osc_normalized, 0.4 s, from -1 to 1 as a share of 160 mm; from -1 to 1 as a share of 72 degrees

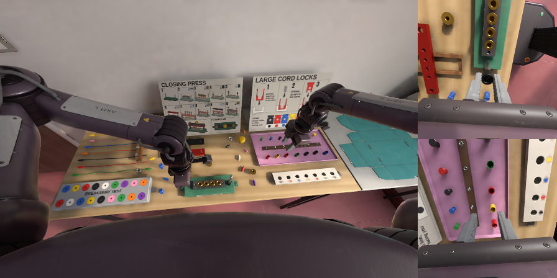R 475 -385 109, 0 0 -100, -100 -5 0, 37. L 315 81 135, 0 0 -100, -100 -5 0, 20. Base. Head -2 56. Camera 127 -4 697, 55 -1 -83, -3 -100 0

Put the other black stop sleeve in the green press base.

[0.000, 0.000, 0.000, 0.000, 0.000, 0.000, 0.33, -0.002, 0.002, -0.025, 0.000, 0.000, 0.000, 1.00, 0.000, 0.000, 0.000, 0.000, 0.000]
